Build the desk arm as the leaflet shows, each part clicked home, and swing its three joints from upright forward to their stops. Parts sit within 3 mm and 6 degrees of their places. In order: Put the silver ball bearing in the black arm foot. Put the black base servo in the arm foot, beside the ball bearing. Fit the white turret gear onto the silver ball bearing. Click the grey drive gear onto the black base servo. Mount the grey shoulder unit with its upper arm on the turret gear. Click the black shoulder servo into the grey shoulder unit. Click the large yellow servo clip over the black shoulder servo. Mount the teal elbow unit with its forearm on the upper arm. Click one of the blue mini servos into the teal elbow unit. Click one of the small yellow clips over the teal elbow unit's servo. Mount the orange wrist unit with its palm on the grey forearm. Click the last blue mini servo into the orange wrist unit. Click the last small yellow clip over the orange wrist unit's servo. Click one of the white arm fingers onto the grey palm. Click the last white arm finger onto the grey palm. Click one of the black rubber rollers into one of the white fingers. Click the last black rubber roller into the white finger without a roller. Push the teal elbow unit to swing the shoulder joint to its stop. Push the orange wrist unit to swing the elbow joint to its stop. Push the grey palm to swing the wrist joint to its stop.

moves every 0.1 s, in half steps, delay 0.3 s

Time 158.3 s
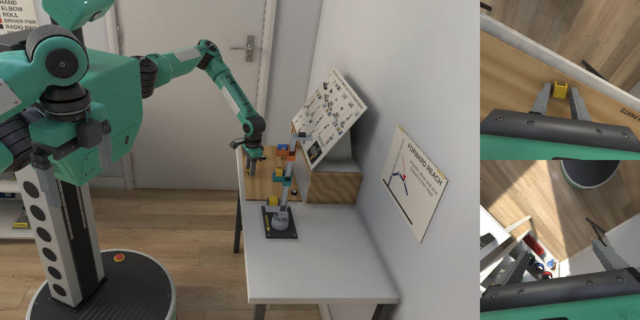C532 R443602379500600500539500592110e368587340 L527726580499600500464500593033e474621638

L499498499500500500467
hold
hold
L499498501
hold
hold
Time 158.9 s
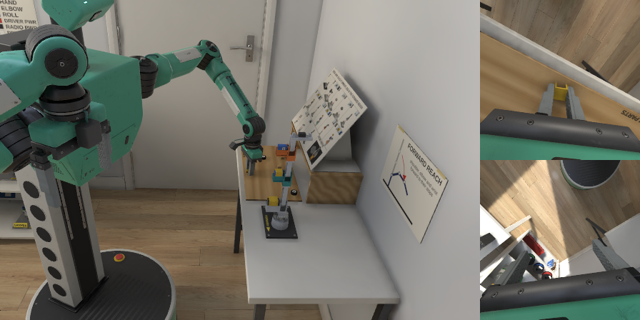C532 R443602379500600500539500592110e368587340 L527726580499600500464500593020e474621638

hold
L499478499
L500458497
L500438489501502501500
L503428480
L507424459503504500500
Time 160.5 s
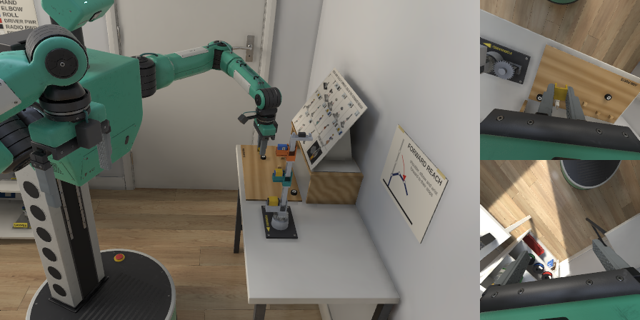C532 R443602379500600500539500592110e368587340 L534680549498600505476494597020e488617629

L517410418504510501500
L517412415504510501500
L517414415503510500500
L517418415503510500500e549456407
L517420415504510499500e537436410
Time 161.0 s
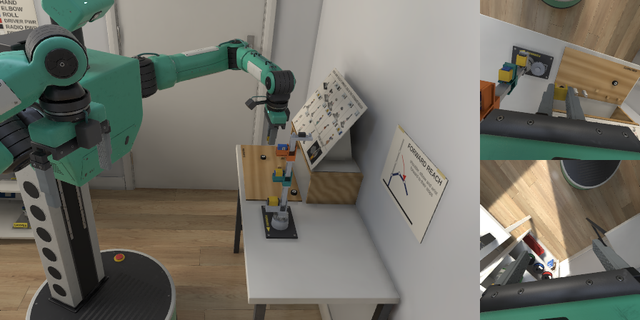C532 R443602379500600500539500592110e368587340 L539656527497600509485490598020e506610611

L515434427504508499500e525430420
L510454442503506500500e513440436
L506492466e507470462
L503526486500502500500
L503542500
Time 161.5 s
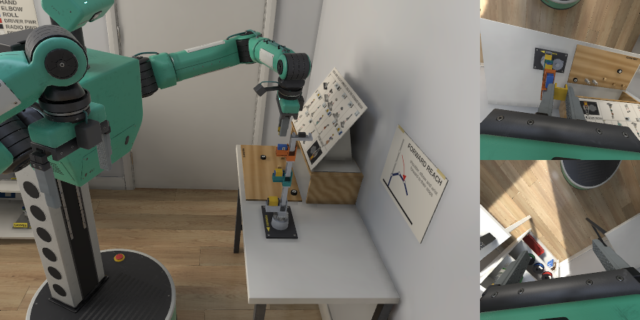C532 R443602378500600500539500592110e368587340 L543636505498599514494486599020e517596588

L500540503
L497524503
hold
hold
L499498501
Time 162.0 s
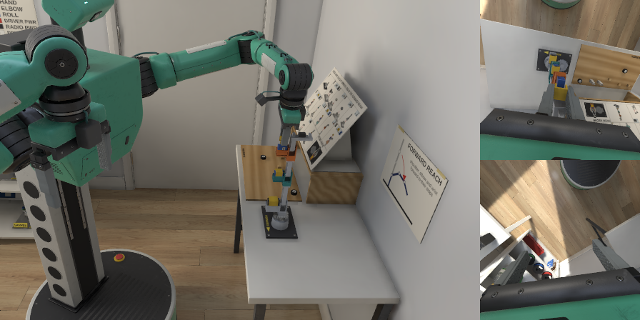C532 R443602379500600500539500592110e368587340 L544643502498599514495486599020e518595583

hold
hold
hold
L497500503
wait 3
L500502503
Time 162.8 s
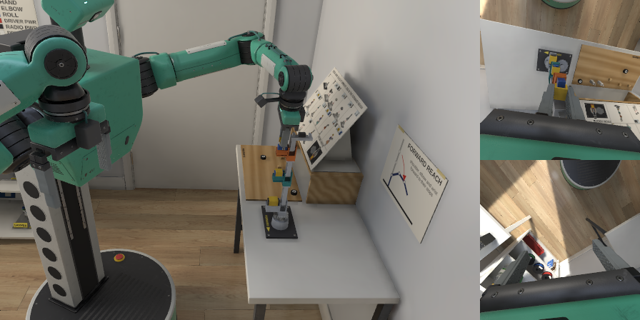C532 R443602379500600500539500592110e368587340 L544644502498599514495486599020e518595583

L501506504
L499506504
L499504504
L497502506
L497502508
L497500508
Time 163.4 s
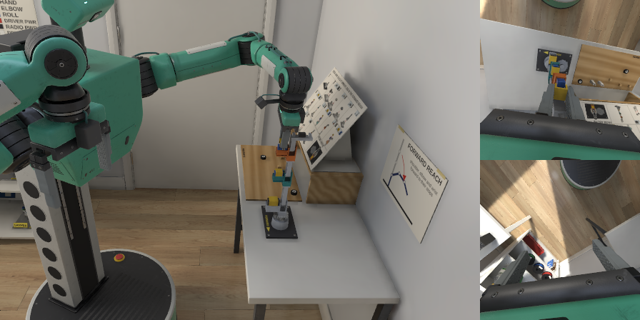C532 R443602379500600500539500592110e368587340 L544645502498599514495486599020e518596584

L499500507
L499504507499500499500
L499506504496500499500
L499506504486500500500
L500504503476500498500
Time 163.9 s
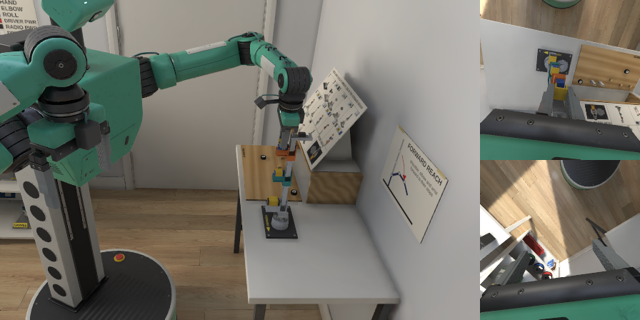C532 R442602378500600500539500592110e368587340 L544646503498599513495487599020e518596585

L500502503482500498500
L499500504493500499500
hold
hold
L500506503
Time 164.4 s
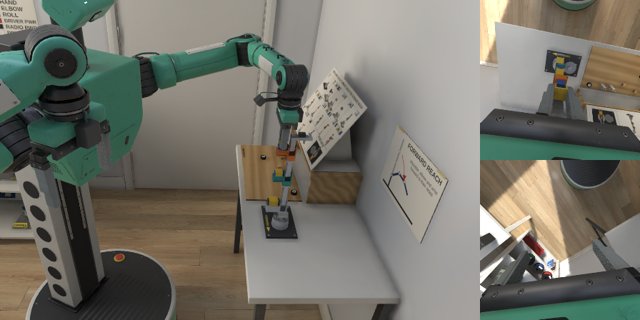C532 R442602379500600500539500592110e368587340 L544647503499600500495500600020e516600591

L499512501
L499516501
L499516501
L500520503
L500524503
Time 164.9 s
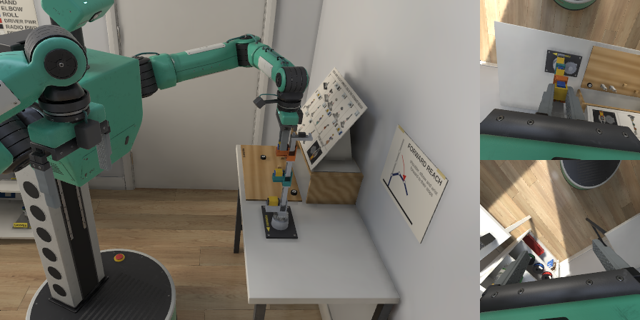C532 R443602379500600500539500592110e368587340 L544648503499600500495500600020e516600591

Le500500500
L499520504
L499508504
L499496504
L499492504
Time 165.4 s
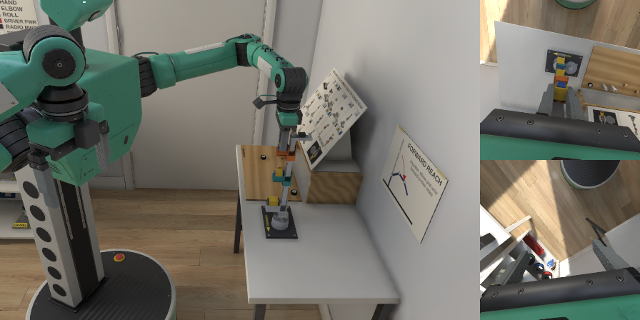C532 R442602379500600500539500592110e368587340 L544649502500600500495500600020e516600591

hold
hold
L497492503500500500500
L499494501500500500513
L499496501
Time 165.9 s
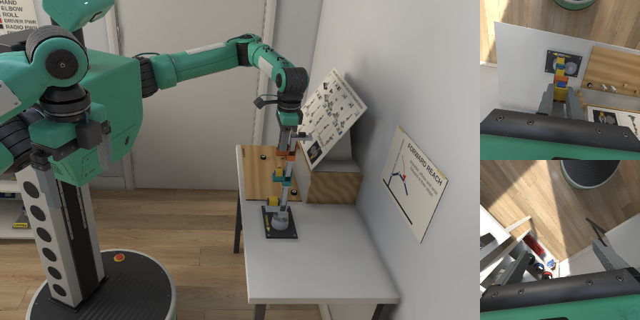C532 R443602378500600500539500592110e368587340 L544649503499600500495500600020e516600591

L499500501
hold
hold
hold
hold
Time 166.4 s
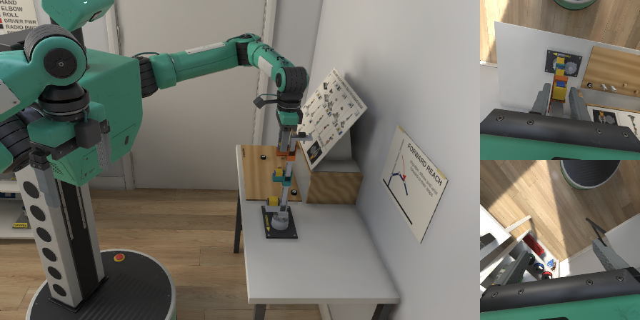C532 R442602379500600500539500592110e368587340 L544649503499600500495500600033e516600591

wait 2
L499478501
L497456503
L496442504
L496442510
L493470530500500497500
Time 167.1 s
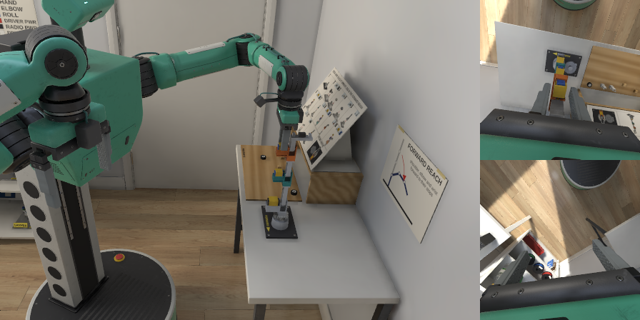C532 R443602379500600500539500592110e368587340 L544646503499600500495500600033e516599591

L490504552500500494500
L491534579500500492500e466520571
L497556599501500490500e456530583
L504572603501500490500e451540582
L515580598500500492500e451546573
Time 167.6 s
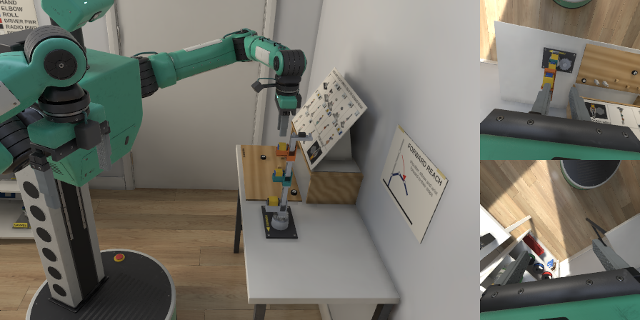C532 R443602378500600500539500592110e368587340 L543639510502600500495500600033e513597596

L523588589501500493500e454540562
L529592584501500493500
L532594578501500493500
L535596575500500492500
L539596571500500492500
